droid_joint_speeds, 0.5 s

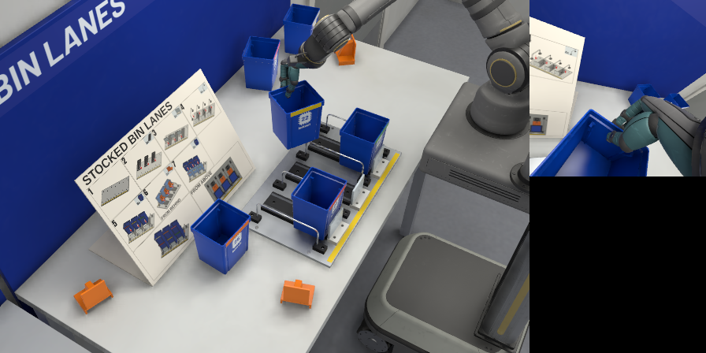R joints 20 44 67 100 -78 59 116, 514 221 221, 2 31 -95, 83 -54 -16, 0, tips 12 32 104, 17 41 105, 2 42 104. Torso joints 593. Base. Camera -32 1212 1159, 35 -57 -74, -86 -52 -1

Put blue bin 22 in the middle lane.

[0.12, -0.11, 0.12, 0.68, -0.40, -0.46, 0.12, 1.00, 0.000, 0.000, 0.000, 0.000, 0.000, 0.000, 0.000, 0.000, 0.000, 0.001, 0.000, 0.000, 0.000]
